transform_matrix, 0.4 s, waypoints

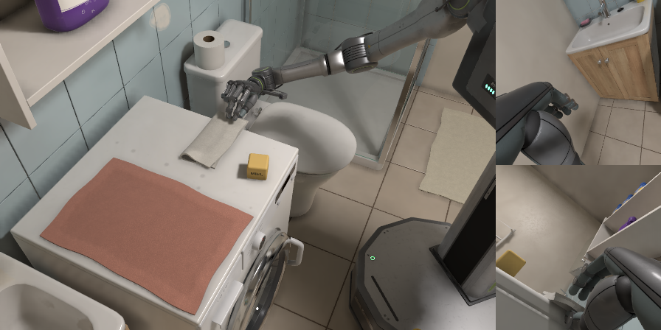R 643 -461 19, 68 63 -37, 28 25 93, 24, tips 18 33 148, 28 74 149, 7 75 149, -12 48 79, -25 46 71. L 688 495 165, 0 0 -100, -100 0 0, 114, tips 18 13 147, 25 -124 148, 5 -124 149, -15 -125 145, -33 -123 122. Camera 957 555 992, -22 -63 -75, -95 33 1
right matrix: -0.682 0.275 0.677 0.643 0.731 0.253 0.634 -0.461 0.003 0.927 -0.374 0.019; gripper: 0.024; thumb: 0.018 0.033 0.148; index: 0.028 0.074 0.149; middle: 0.007 0.075 0.149; ring: -0.012 0.048 0.079; little: -0.025 0.046 0.071
left matrix: 0.000 -1.000 -0.002 0.688 -1.000 0.000 0.000 0.495 0.000 0.002 -1.000 0.165; gripper: 0.114; thumb: 0.018 0.013 0.147; index: 0.025 -0.124 0.148; middle: 0.005 -0.124 0.149; ring: -0.015 -0.125 0.145; little: -0.033 -0.123 0.122

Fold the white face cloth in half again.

right matrix: -0.683 0.274 0.677 0.641 0.731 0.253 0.634 -0.462 0.002 0.928 -0.374 0.021; gripper: 0.009; thumb: 0.018 0.041 0.148; index: 0.028 0.064 0.150; middle: 0.007 0.067 0.149; ring: -0.012 0.048 0.078
left matrix: 0.000 -1.000 -0.001 0.688 -1.000 0.000 0.001 0.495 -0.001 0.001 -1.000 0.165
